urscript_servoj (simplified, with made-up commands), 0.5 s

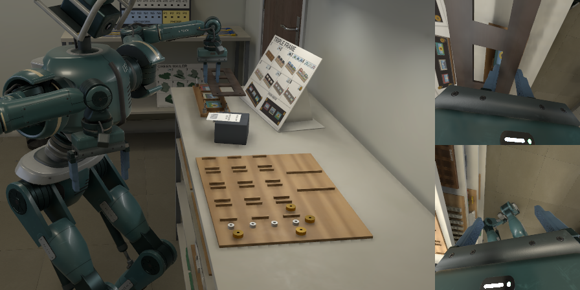R joints 118 72 -100 131 -73 97 -95, 320 -273 939, 0 0 -100, -44 -90 0, 110. L joints 83 138 -74 103 -82 99 -85, 73 627 930, 1 -1 -100, -78 -62 0, 34. Torso joints 280. Base. Camera 1120 -1107 1513, -46 80 -39, 86 51 3
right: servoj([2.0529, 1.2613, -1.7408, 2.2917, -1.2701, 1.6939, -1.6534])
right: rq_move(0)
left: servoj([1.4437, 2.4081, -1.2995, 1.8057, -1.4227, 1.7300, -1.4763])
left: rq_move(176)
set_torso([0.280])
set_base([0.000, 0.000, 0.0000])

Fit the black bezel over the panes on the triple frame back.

right: servoj([2.0491, 1.2623, -1.7441, 2.2938, -1.2762, 1.6894, -1.6535])
left: servoj([1.4713, 2.4473, -1.3751, 1.5039, -1.4981, 1.7105, -1.8283])
left: rq_move(204)
set_torso([0.283])
set_base([0.000, 0.000, -0.0002])
